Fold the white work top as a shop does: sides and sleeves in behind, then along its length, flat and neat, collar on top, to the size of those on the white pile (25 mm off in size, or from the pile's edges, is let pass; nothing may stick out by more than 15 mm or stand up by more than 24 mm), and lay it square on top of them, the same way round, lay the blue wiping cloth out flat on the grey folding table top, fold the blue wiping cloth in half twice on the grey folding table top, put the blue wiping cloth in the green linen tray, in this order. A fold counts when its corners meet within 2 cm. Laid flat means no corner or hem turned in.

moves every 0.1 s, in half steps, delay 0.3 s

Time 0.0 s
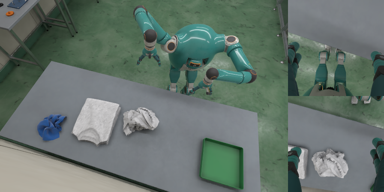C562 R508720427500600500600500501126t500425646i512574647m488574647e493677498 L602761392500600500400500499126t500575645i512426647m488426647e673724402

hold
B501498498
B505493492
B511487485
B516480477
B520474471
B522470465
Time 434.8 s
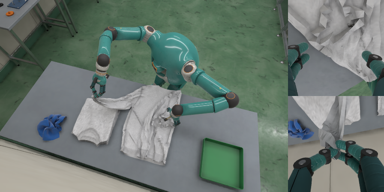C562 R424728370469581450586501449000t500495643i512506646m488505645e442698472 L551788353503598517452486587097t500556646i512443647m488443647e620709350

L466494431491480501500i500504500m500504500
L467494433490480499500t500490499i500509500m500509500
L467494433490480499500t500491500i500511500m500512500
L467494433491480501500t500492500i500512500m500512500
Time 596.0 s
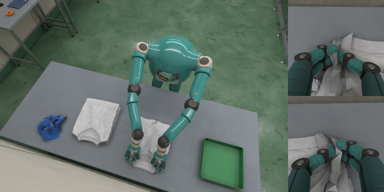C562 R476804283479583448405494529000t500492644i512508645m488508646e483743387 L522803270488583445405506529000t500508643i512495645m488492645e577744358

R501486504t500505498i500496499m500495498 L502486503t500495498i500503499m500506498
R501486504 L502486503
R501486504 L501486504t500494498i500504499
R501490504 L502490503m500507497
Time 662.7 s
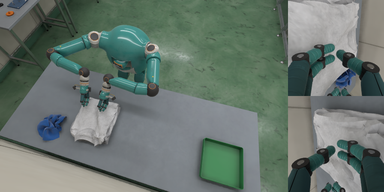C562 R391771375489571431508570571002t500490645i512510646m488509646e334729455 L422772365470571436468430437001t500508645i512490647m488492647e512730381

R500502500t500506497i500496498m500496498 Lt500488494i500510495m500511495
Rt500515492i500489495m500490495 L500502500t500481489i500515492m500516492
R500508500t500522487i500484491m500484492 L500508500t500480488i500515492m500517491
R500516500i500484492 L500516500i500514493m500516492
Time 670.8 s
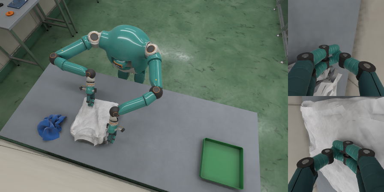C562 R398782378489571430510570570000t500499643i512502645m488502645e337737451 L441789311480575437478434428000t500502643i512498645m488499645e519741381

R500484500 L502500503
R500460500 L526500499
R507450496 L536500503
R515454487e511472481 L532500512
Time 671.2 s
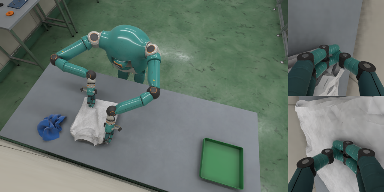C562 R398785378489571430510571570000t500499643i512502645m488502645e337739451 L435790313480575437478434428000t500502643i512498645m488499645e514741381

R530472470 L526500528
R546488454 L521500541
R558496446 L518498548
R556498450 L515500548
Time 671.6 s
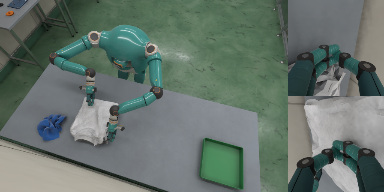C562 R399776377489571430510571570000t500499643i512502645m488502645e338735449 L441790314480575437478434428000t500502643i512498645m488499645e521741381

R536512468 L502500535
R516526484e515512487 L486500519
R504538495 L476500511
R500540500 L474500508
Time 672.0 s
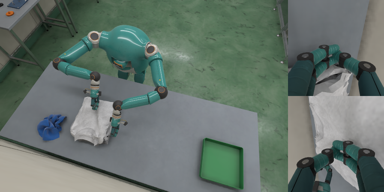C562 R410774366489571431510570570000t500499643i512502645m488502645e348736437 L445790324480575437478434428000t500502643i512498645m488499645e528742382

R500542500 L475502510
R500532500 L481500508
R500500500 L502500503e502492499
R498466501 L526502499
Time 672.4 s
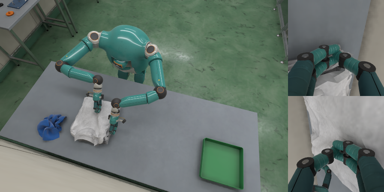C562 R412781365489571431510570570000t500499643i512502645m488502645e351740435 L441790327480575437478434428000t500502643i512498645m488499645e525742382

R498448501 L539502498
R492448506e492464506 L539502505
R470462520 L532500529
R450476536 L524498554
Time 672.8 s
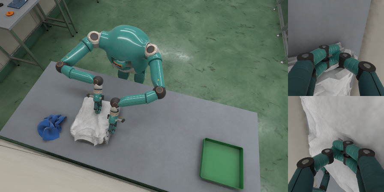C562 R412782365489571430510571570000t500499643i512502645m488502645e350740435 L442790328480575437478434428000t500502643i512498645m488499645e526741382

R443486544502500499500 L518502558
R448486540504502499500 L510498547
R460490534509502499500 L499500527
R472494531511502498500 L489502512
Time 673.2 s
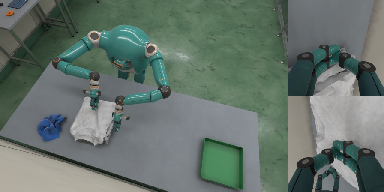C562 R407773369489571430510571570000t500499643i512502645m488502645e345734440 L449790334480575437478434428000t500502643i512498645m488499645e534741383

R474494530512502497500 L483500507
R475494531513502498500e483476526 L483500504
R477494530513502498500 L483500504
R477494530513502498500 L484500506
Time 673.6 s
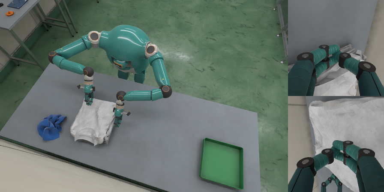C562 R398771377489574434512567573000t500499643i512502645m488502645e338731449 L449790341480575437478434428000t500502643i512498645m488499645e535741383

R474494530513502498500 L484498506
R475494531515502497500
R472494533515502497500 L515498497
R470494535513502498500 L539496493
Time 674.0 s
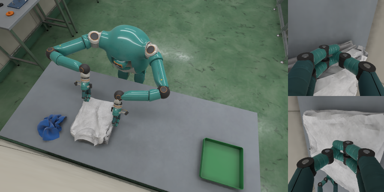C562 R392770383489580442514559579000t500499643i512502645m488502645e334727455 L445790342480575437478434428000t500502643i512498645m488499645e531742383

R475496531512500497500 L543494493e541486506
R482496524509500499500 L533496495
R489496512504500499500 L517498496
hold
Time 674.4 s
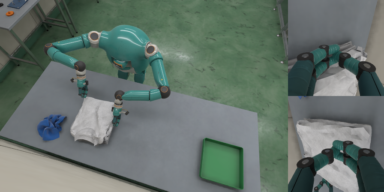C562 R386769391490586450516551585000t500499643i512502645m488502645e331724462 L448789341480575437478434428000t500502643i512498645m488499645e534741383

hold
hold
hold
hold
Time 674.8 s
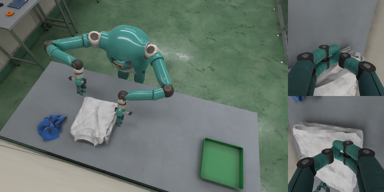C562 R384768394491588454516547587000t500499643i512502645m488502645e329723466 L452789341480575437478434428000t500502643i512498645m488499645e538740384

L512490514503500498500
L523478528509500496500
R500500500 L539462544514500495500
L549454554518500495500
L553454561520500494500
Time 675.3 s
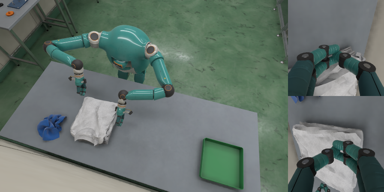C562 R384768394491588454516547587000t500499643i512502645m488502645e329723465 L454787343481577439477436427000t500502643i512498645m488499645e539739384

L551458565522500493500e537456516
L544462569523498492500
L539468575528498491500
L536470579528500491500
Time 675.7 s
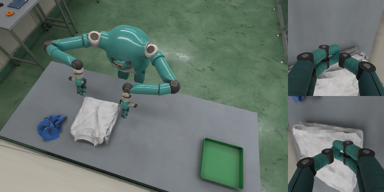C562 R384768394491588454516547587000t500499643i512502645m488502645e329723465 L464778355484584449475447419000t500502643i512498645m488499645e547732387

L534472579526500492500
L526478564522500493500
L520486547518500495500e506480508
L510492525
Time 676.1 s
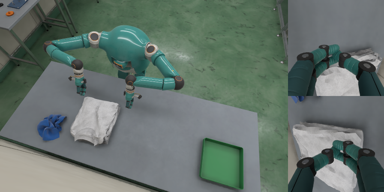C562 R384768394491588454516547587000t500499643i512502645m488502645e329723465 L473771371489593465473463411000t500502643i512498645m488499645e553725390

L503498508
L501504502502500499500
hold
L497498499
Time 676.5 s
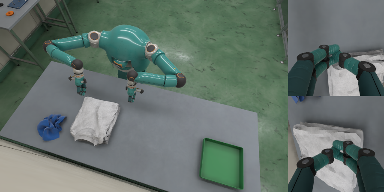C562 R384768394491588454516547587000t500499643i512502645m488502645e329722466 L476769380492596474472473408000t500502643i512498645m488499645e555721392

L490498492499508498500t500489493i500508496m500509495
L480498482497516495500t500500499i500499500m500499499
L470496470496524493500t500512502i500489502m500489501
L461494464494530492500t500508502i500493501m500493501
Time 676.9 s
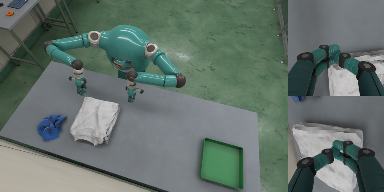C562 R384768394491588454516547587000t500499643i512502645m488502645e329723465 L476769380492596475472473408000t500502643i512498645m488499645e555721391

L459494460493534490500t500514502i500488501m500487501
L459494460492534491500t500506501i500495501m500494501
L459494460492534491500t500509500i500490500m500490500
L459492460492534491500t500504500i500496500m500496500
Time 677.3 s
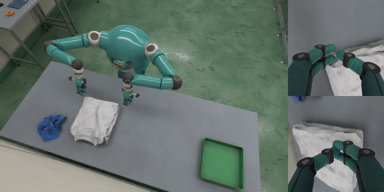C562 R384768394491588454516547587000t500499643i512502645m488502645e329723465 L469768373492596473453473416003t500510645i512490646m488491646e549722388

L459492458492534491500t500508500i500492500m500492500
L459494458494534492500t500504500i500496500m500496500
L459496460494534492500t500507500i500492500m500492500
L460498462492534491500t500504500i500496500m500496500
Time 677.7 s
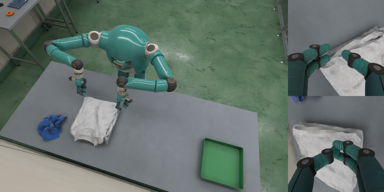C562 R384768394491588454516547587000t500499643i512502645m488502645e329723465 L460766364492595470431473433021t500520645i512482646m488482646e540722385

L461500464491534490500t500506500i500494500m500494500
L462502465492532488500
L463506467493532486500t500503500i500496500m500496500
L464508469494532484500t500502500i500497500
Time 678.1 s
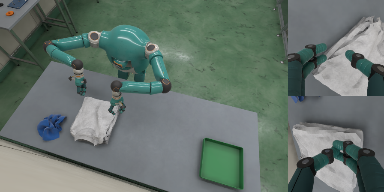C562 R384768394491588454516547587000t500499643i512502645m488502645e329723465 L451766355491594468415476453034t500526645i512475646m488475646e531723383

L465510470494532484500
L467510469492532484500t500502500i500498500m500498500
L467510469492532484500
L464510469494530484500t500502500i500498500m500498500
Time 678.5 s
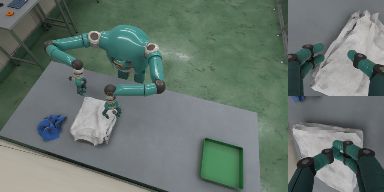C562 R384768394491588454516547587000t500499643i512502645m488502645e329723465 L444767348493594466404484476043t500530645i512471646m488471646e522722381

L464510469494530484500
L467512469492532484500t500502500m500498500
L468514471492532484500i500499500
L469514472493530486500i500499500
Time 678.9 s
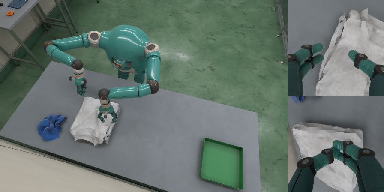C562 R384768394491588454516547587000t500499643i512502645m488502645e329723465 L436769341496593463400496500046t500532645i512469646m488469646e512722381

L474518476494526487500i500499500
L479524480496520491500
L484530484498510494500
L488536489
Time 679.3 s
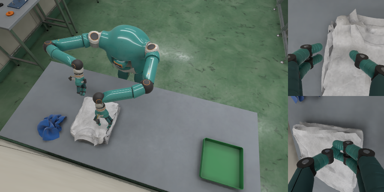C562 R384768394491588454516547587000t500499643i512502645m488502645e329723465 L430772335498591459403508522049t500534645i512468646m488468646e502723382

L493542493
L495542496
L498534497
L499524498
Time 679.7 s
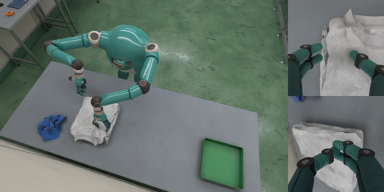C562 R384768394491588454516547587000t500499643i512502645m488502645e329723465 L427779332499591459405512529049t500534645i512467646m488467646e497726383

L500514500
hold
L500500500
hold
